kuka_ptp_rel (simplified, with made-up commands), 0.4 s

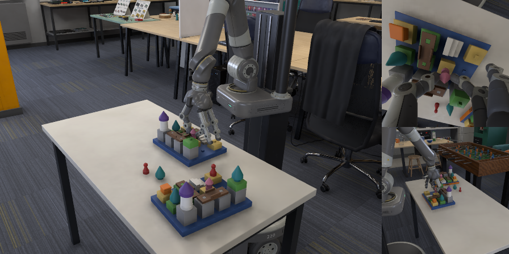R joints -2 10 37 132 -28 40 -80, 401 234 93, 13 3 -99, -52 85 -5, 22, tips 0 -25 175, 30 100 174, 0 21 178, -30 102 174. Torso joints 630. Base. Camera 854 1399 684, -32 -85 -42, -94 35 0

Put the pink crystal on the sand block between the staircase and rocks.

PTP_REL {A1 -0.37, A2 0.62, A3 -0.35, A4 0.32, A5 -0.71, A6 -0.89, A7 1.11}
GRIP(6.9)
